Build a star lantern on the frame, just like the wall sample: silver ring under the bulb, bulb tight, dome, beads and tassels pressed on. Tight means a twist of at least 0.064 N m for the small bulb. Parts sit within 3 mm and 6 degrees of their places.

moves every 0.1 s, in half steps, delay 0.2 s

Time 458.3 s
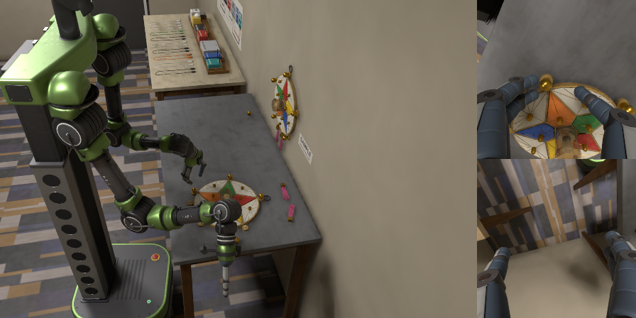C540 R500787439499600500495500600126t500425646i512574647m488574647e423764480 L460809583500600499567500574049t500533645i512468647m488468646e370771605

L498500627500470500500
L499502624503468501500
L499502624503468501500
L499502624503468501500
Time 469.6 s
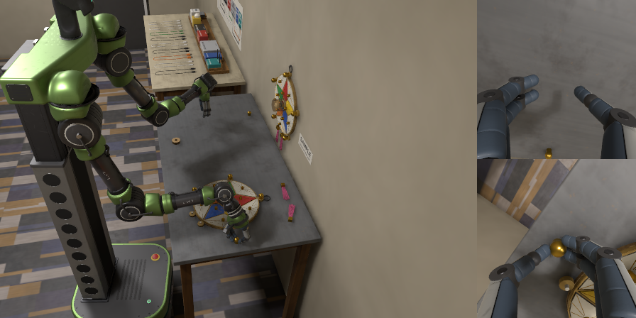C540 R510824504500600499416501554014t500484644i512515646m488516646e411768495 L460809713499600500461500592049t500533645i512467647m488468646e410761633

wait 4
R499488498
R497474499
R500456504
R504448514
R518452538
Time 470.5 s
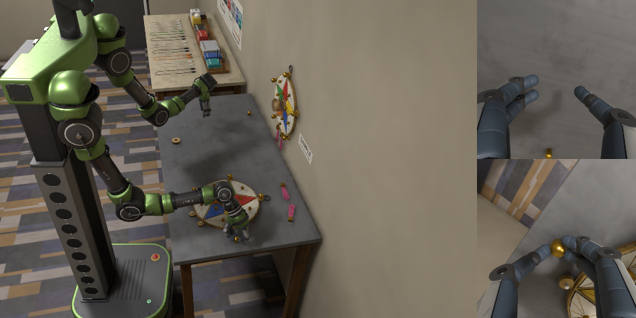C540 R510821504500600499416501554014t500484644i512515646m488516646e411768495 L460809713499600500461500592049t500533645i512467647m488468646e410761633

R530466559
R537480571
R535494567503500501500
R525504555
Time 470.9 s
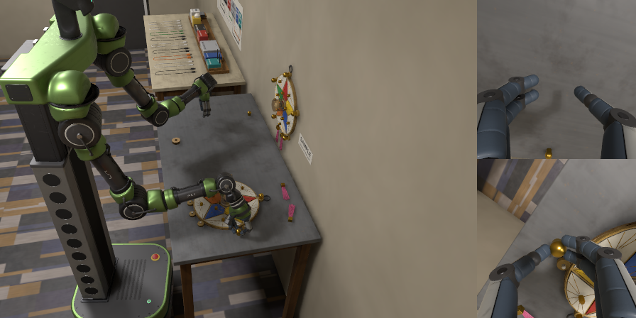C540 R515814513500600499416501554014t500484644i512515646m488516646e417766499 L460809713499600500461500592049t500533645i512467647m488468646e410761633

R516512539
R508518525
R504520511
R503514505
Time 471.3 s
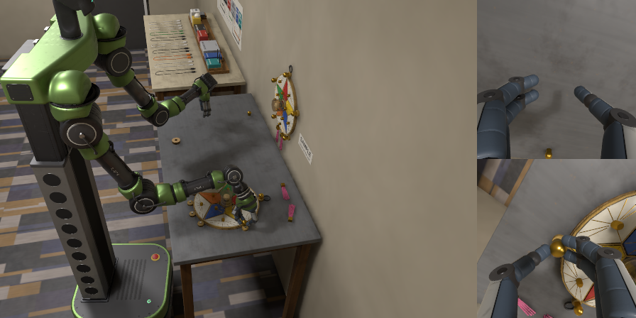C540 R519815521500600500416500554014t500484644i512515646m488516646e422764502 L460809713499600500461500592049t500533645i512467647m488468646e410761633

hold
hold
hold
R496500498
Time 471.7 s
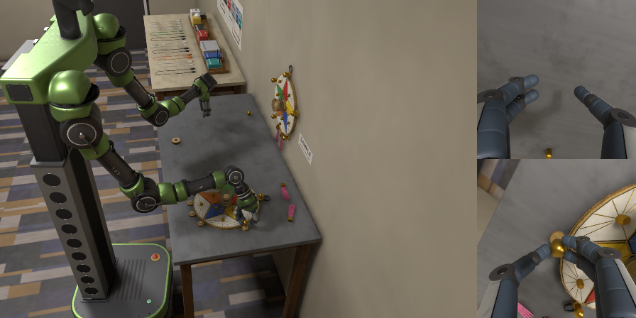C540 R519818522500600500416500554014t500484644i512515646m488516646e423764503 L460809713499600500461500592049t500533645i512467647m488468646e410761633

R496502498
hold
R499504498t500511496i500489496m500489496
R499506498
R499506498
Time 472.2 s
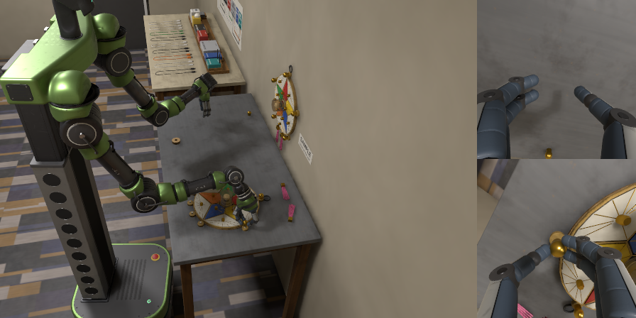C540 R519818522500600500416500554014t500484644i512515646m488516646e422764503 L460809713499600500461500592049t500533645i512467647m488468646e410761633

R497504499
hold
hold
hold
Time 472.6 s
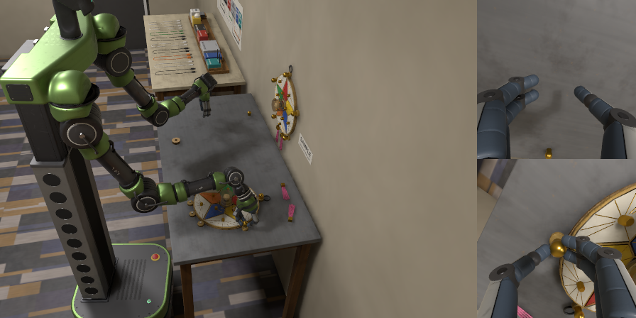C540 R519819522500600500416500554014t500484644i512515646m488516646e422764503 L460809713499600500461500592049t500533645i512467647m488468646e410761633

hold
R500500500
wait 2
R497500499
hold
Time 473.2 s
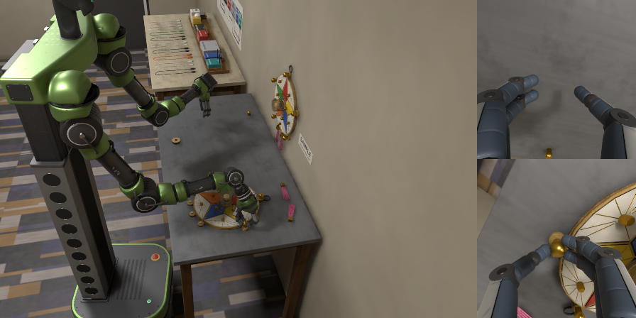C540 R519820522500600500416500554014t500484644i512515646m488516646e422764503 L460809713499600500461500592049t500533645i512467647m488468646e410761633

R496502498
R498502497
R498504497
R498504497
R496504498
hold
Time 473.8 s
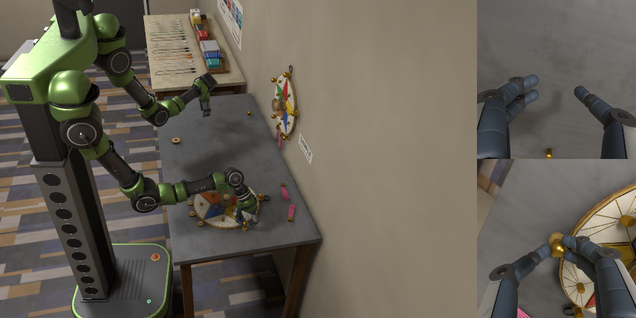C540 R519820522500600500416500554014t500484644i512515646m488516646e422764503 L460809713499600500461500592049t500533645i512467647m488468646e410761633

R499502498
R499502498
R499502498
hold
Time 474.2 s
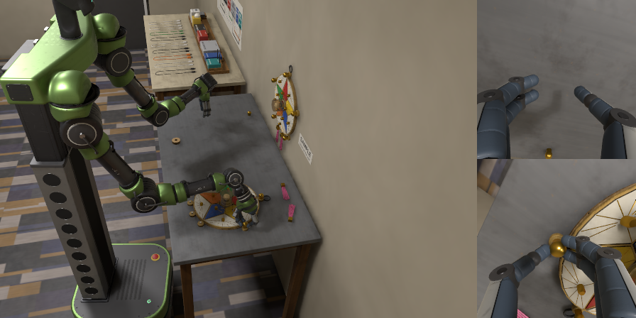C540 R519821522500600500416500554014t500484644i512515646m488516646e422764503 L460809713499600500461500592049t500533645i512467647m488468646e410761633

hold
R498502497
hold
R499504498
R499504498
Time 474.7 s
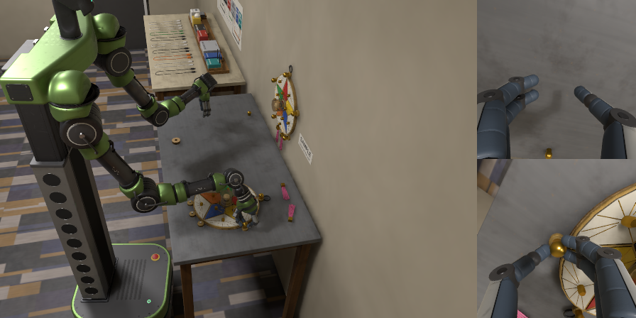C540 R519821522500600500416500554014t500484644i512515646m488516646e422764503 L460809713499600500461500592049t500533645i512467647m488468646e410761633

R499498498
hold
hold
hold
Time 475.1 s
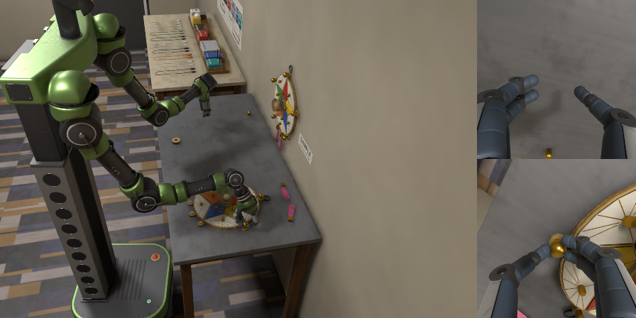C540 R519821522500600500416500554014t500484644i512515646m488515646e423764503 L460809713499600500461500592049t500533645i512467647m488468646e410761633

hold
hold
R498500497
R498502497
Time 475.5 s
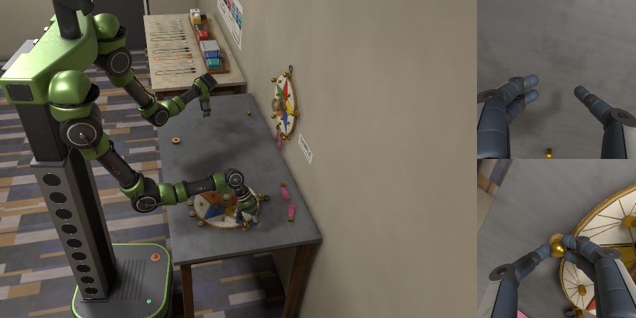C540 R519821522500600500416500554014t500484644i512515646m488515646e422764503 L460809713499600500461500592049t500533645i512467647m488468646e410761633

R498506497
R498508497
R496510498
hold
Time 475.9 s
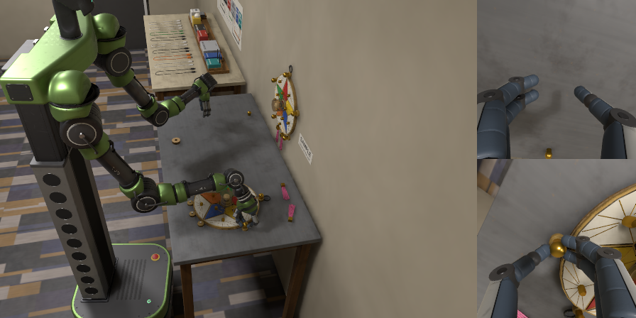C540 R519821522500600500416500554014t500484644i512515646m488515646e423764503 L460809713499600500461500592049t500533645i512467647m488468646e410761633

hold
R498506497
R498506497
hold
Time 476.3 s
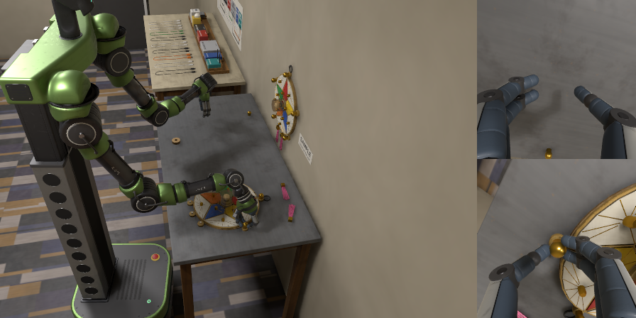C540 R519822522500600500416500554014t500484644i512515646m488515646e423764503 L460809713499600500461500592049t500533645i512467647m488468646e410761633

R498508497
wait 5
R496506498
R496502498
R496500498
R496498498
hold
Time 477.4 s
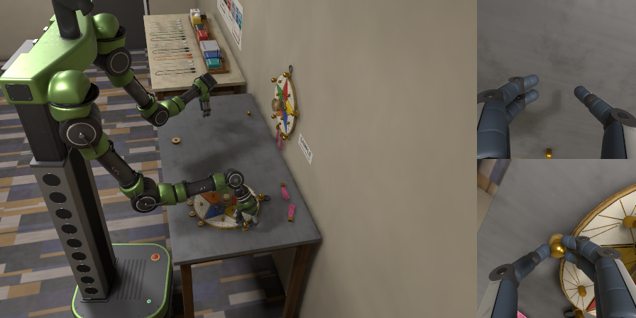C540 R519822522500600500416500554014t500484644i512515646m488515646e423764503 L460809713499600500461500592049t500533645i512467647m488468646e410761633

R496498498
hold
R498496497
R499496498
hold
hold
R501496497
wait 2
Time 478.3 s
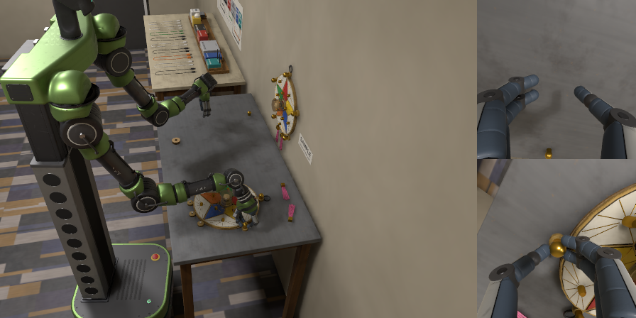C540 R519821522500600500416500554014t500484645i512515646m488515646e422764503 L460809713499600500461500592049t500533645i512467647m488468646e410761633

hold
R499496498
hold
R499496498
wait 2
Rt500506498i500495498m500494498
Rt500499500i500499500m500499500
R498498497t500498500i500502500m500502500
R498496497t500497500i500503500m500503500
R496490498t500497500i500504500m500504500
R496482498t500501500i500499500m500499500
R496468498t500492500i500508500m500508500
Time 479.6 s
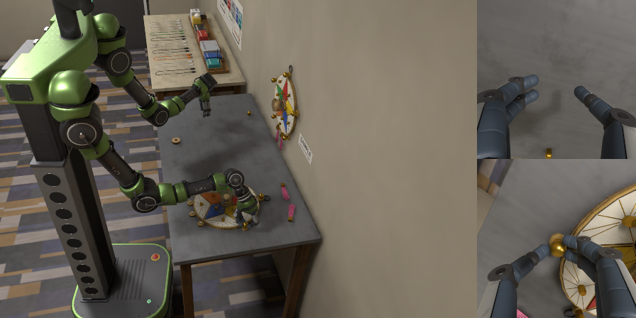C540 R519821522500600500416500554020t500481645i512518646m488518647e422764503 L460809713499600500461500592049t500533645i512467647m488468646e410761633

R496460498t500490500i500511500m500510500
R498466497
Rt500494500
Ri500503500m500503500
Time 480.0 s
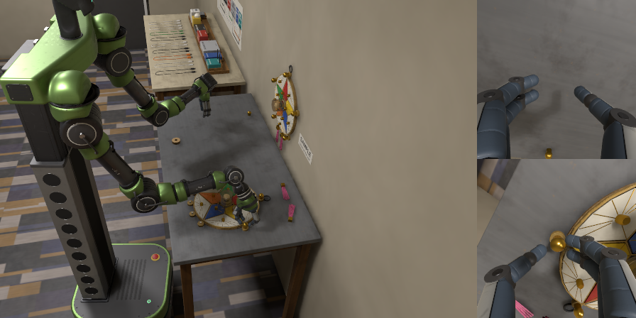C540 R519816522500600500416500554035t500473645i512525646m488525647e422764502 L460809713499600500461500592049t500533645i512467647m488468646e410761633

hold
hold
R496486498t500498501i500502500m500502500
R497472495
R497454483
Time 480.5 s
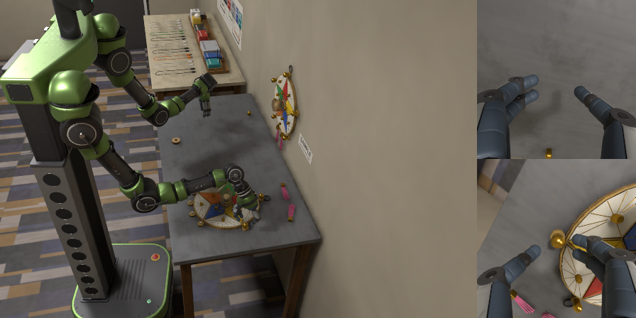C540 R519814522500600500416500554043t500470645i512530646m488530647e422764502 L460809713499600500461500592049t500533645i512467647m488468646e410761633

R500446465500502500500
R503452431500506500500
R506466401500508500500
R507482379500510500500
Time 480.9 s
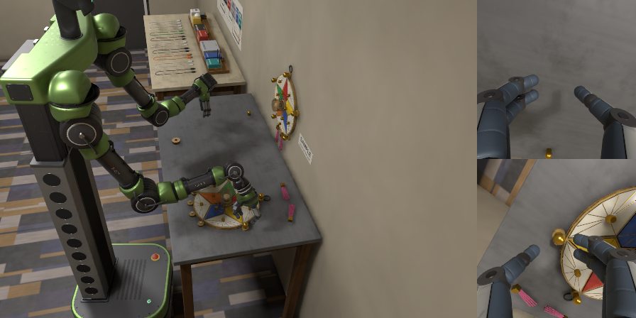C540 R519807518500600500416500554046t500468646i512531646m488531647e423764501 L460809713499600500461500592049t500533645i512467647m488468646e410761633

R505492371500512500500
R503496368500512500500
R501496369498512501500
R505496371497510499500
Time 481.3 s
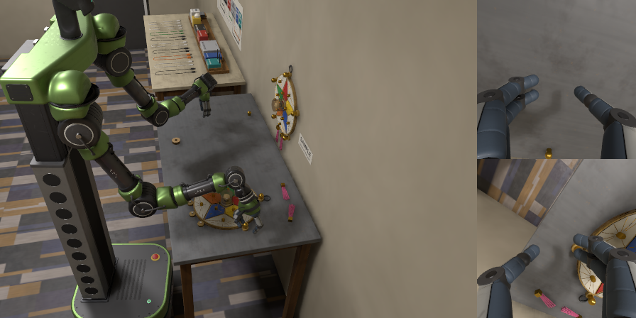C540 R521804498500600501420500559046t500468646i512531646m488531647e422765495 L460809713499600500461500592049t500533645i512467647m488468646e410761633

R506498373497512499500
R507500375499512498500
R507500375500512500500
R506498373500510500500
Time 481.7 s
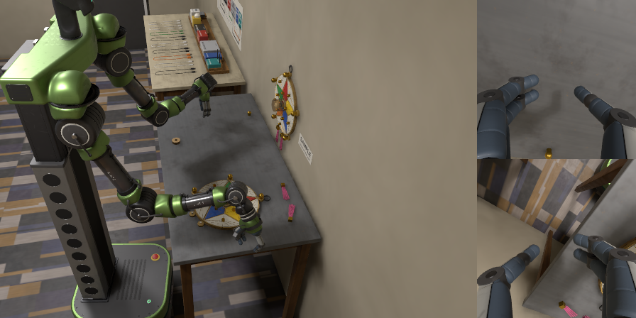C540 R522804476500600500424500565046t500468646i512531646m488531647e424764489 L460809713499600500461500592049t500533645i512467647m488468646e410761633

R506498373500510500500
R506500373499512498500
R507498375499512498500
R507500375497512499500
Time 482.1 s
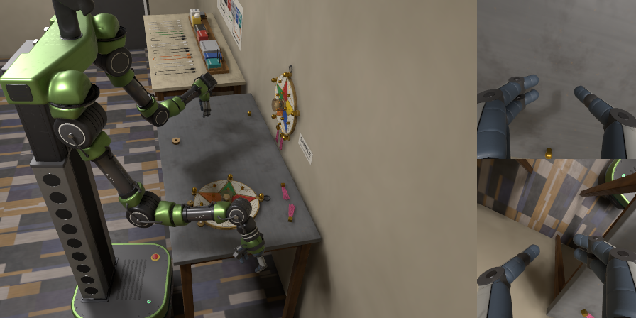C540 R523804455500600500428499569046t500468646i512531646m488531647e427762482 L460809713499600500461500592049t500533645i512467647m488468646e410761633

R505502376498512501500
R507502382498510501500
R506500392500510500500
R505498411499508498500
